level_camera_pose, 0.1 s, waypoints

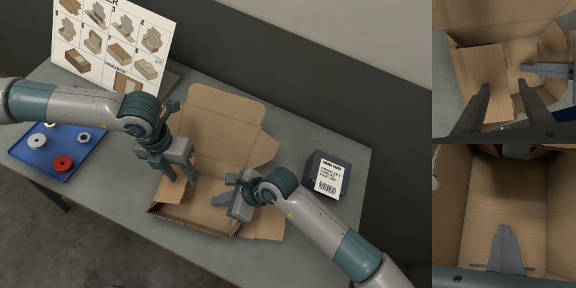R 112 788 256, -40 90 14, 32 0 95, 0. L 11 691 284, 36 93 -11, 89 -37 -26, 51. Camera 806, 12 86 49, 99 -14 0
R528697314460590514532500595000 L503673321536593489589463474051

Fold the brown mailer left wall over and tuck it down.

R527700314460590514532500595000 L500675322536593489589463474041
